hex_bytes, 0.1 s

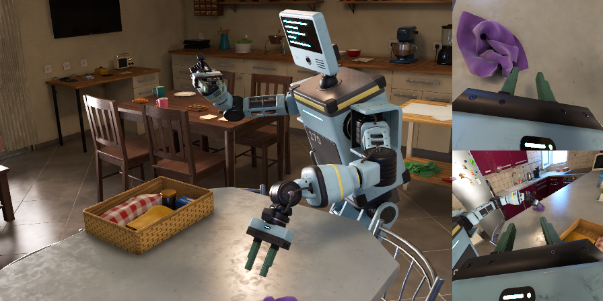R -55 359 1795, 28 18 -94, -96 0 -29, 51. L 57 688 1085, -40 79 -46, -77 -2 64, 36. Base. Camera 1685, -1 32 95, 100 3 0

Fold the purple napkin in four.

80080080080080080089B7DF80685181A8117F1AB9800800800
